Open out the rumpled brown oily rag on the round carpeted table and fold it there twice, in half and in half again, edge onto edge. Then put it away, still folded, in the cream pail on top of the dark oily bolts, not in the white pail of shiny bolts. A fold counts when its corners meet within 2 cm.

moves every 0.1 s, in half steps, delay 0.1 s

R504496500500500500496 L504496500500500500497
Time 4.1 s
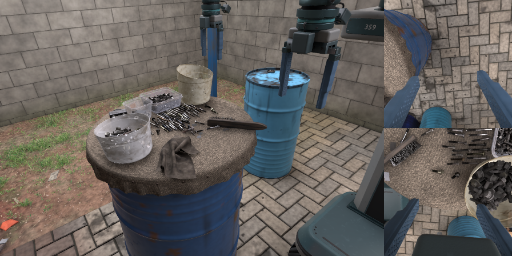C529 R512555479499600499443500582080e539492476 L554555369500600500557500418080e579492372

R496496486500506500500 L498496502502508502500
R486496466500514500486 L488496504506518502490
R469496434500526502500 L472496506512536504500
R455496404500540502476 L458496508516554508488
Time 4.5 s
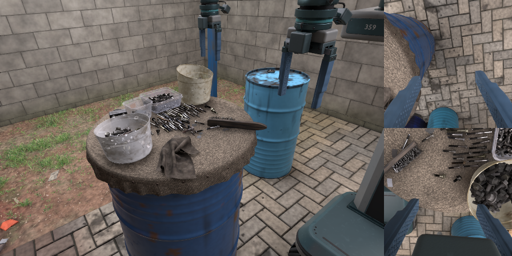C529 R510555475500600499448500586073e537492474 L552555370500600503550503413070e578492371

R445496385500548502500 L450494511518566512500
R441496379500550500490 L448490513518570516493
R441496381500550500500 L448488515518570518500
R441496379500552502490 L448486515518570520493
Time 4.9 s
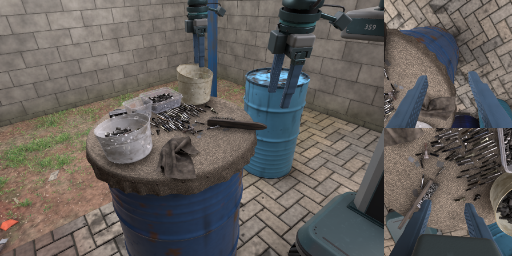C529 R498555451499600500480500598046e527492455 L541554372495598517504517402056e570492366

R443496381500552502500 L448484515518568522500
R443496379498550502490 L448482513516566526493
R441496379498550502500 L448480513516566530500
R441496379498552502490 L448478513514566532493
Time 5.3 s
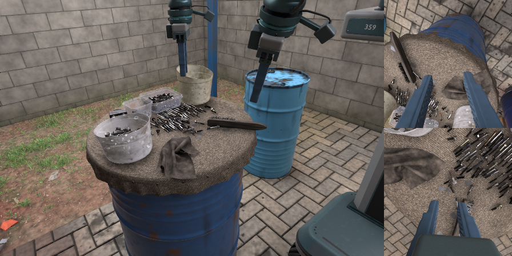C529 R486555426499600500516500599025e514492433 L530552375491594532455525414042e561492360

R441496381498552502500 L448476515514564534500
R441496379498550502493 L448474515512562536494
R445496385500548500500 L450474513512558536500
R447494391500546500500 L452474512510556536500
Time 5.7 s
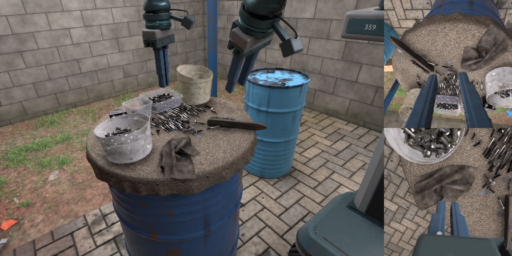C529 R473555400498600500550501586006e501492411 L518548378487588546417516447029e552492355

R457494412500538502500 L462476510508544530500
R471494440498526502500 L476482508506530522500
R488494470498514502500 L490486504504516514500
R498494488498506500503
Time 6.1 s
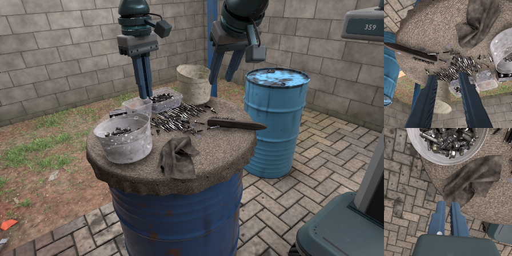C529 R464555384499600500570501572006e491492394 L511544380486583555404501473029e545492351

R502494498500502500503
R502494500500500500503
R502494500500500500503
hold
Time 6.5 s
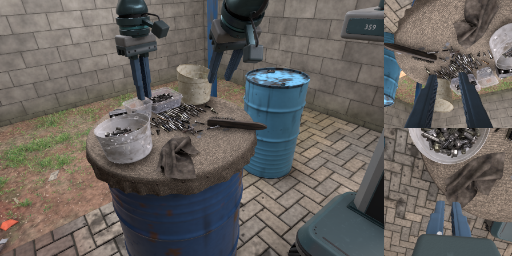C529 R464555383499600500571501571009e490492392 L510544380485582555403500474029e545492350

R504494500
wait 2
R502494500500498502503
R502494500500498502503
R502496500500500500503
R502502500500500500495 L502502500
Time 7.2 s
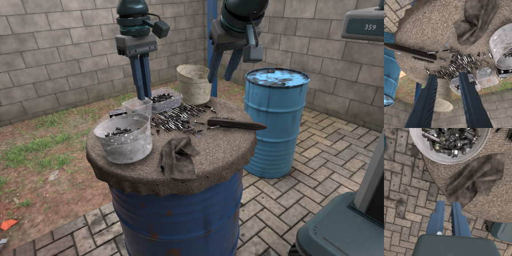C529 R464555383498600500570501571012e490492392 L510544380485582555403500474029e545492351

R502512500e498518500 L502512500e496518498
R504524500e498530500 L502526500e496530498
R504536500e498540498 L504538500e498540500
R502546500e498546498 L504548500e496546502
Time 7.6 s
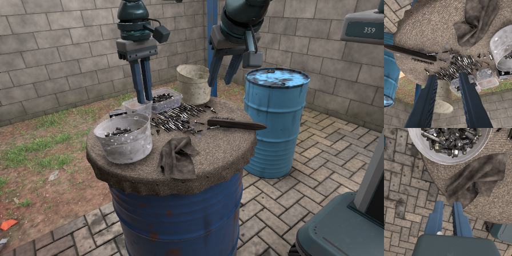C529 R464558383498600500570501571012e490495393 L510546380485582555403500474029e545495351

R502556500e496548498 L504556500e496548506
R502554500e496546498 L502554500e494546504
R504556500e498546500 L502552500e496546502
R504554500e498546498 L502550498e496546498
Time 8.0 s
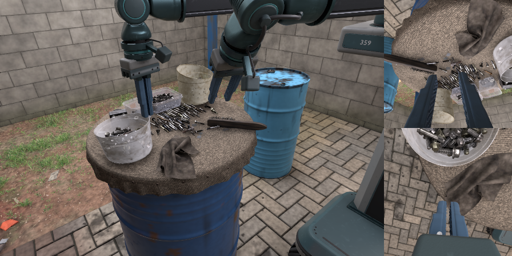C529 R464569383498600500570501571004e490505393 L510558380485583554403500474029e545505351

R502552500e498546498 L502548498e498546498
R502554500e496546498 L504550498e498546498
R502554500e496546498 L504548500e498546500
R504554500e498546498 L502550500e496546500
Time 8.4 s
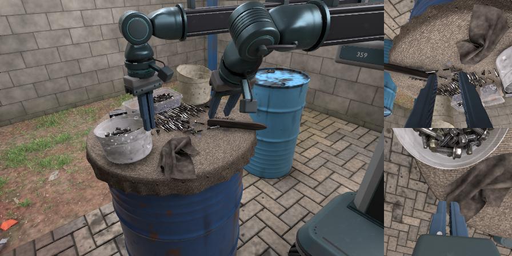C529 R464578383498600500570501571004e490515393 L510568380485583554403500474029e545515351

R502554500e498546498 L502550500e496546500
R502554500e498546498 L502550500e496546500
R502554500e496546498 L504550500e498546500
R504554500e498546498 L502550500e498546500
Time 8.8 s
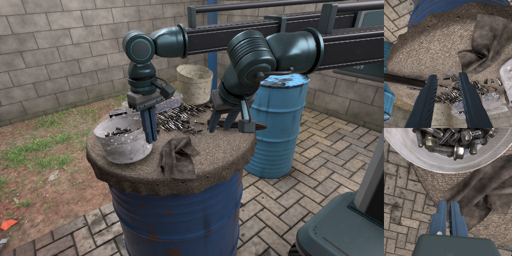C529 R464588383498600500570501571004e490525393 L510578380485583554403500474029e545525351

R502552500e498546498 L502546500e498546498
R502546500e498546498 L502540500e498546494
R502534500e498540498 L504530498e500540492
R502516500e498522498 L504516498e498522494
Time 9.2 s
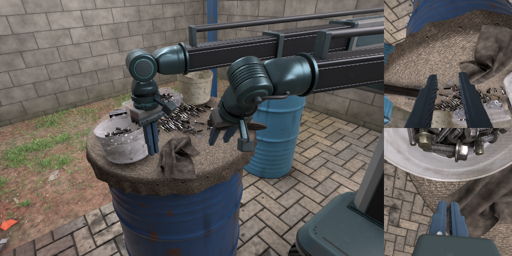C529 R464598383498600500570501571004e490535393 L510587380485583554403500474029e545535351

hold
L502494502
hold
hold
